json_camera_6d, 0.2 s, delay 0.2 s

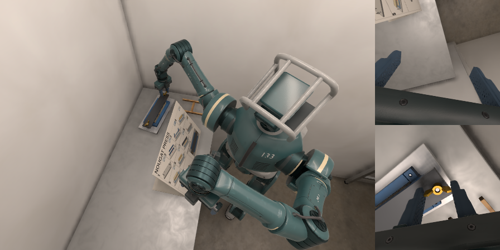R -156 -219 1333, 0 55 83, 69 -60 40, 41. L 33 218 598, 0 55 83, 74 56 -37, 110. Base. Camera 1073, 0 -55 -83
{"right": {"position": [-0.156, -0.219, 1.333], "rotation": [-0.728, -0.572, 0.378, 0.686, -0.605, 0.405], "gripper": 0.041}, "left": {"position": [0.033, 0.218, 0.598], "rotation": [0.674, -0.614, 0.411, 0.739, 0.563, -0.370], "gripper": 0.110}, "base": [0.000, 0.000, 0.000]}

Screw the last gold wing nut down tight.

{"right": {"position": [-0.158, -0.219, 1.333], "rotation": [-0.734, -0.568, 0.373, 0.679, -0.610, 0.408], "gripper": 0.051}, "left": {"position": [0.033, 0.218, 0.598], "rotation": [0.674, -0.614, 0.411, 0.739, 0.563, -0.370], "gripper": 0.110}, "base": [0.000, 0.000, 0.000]}
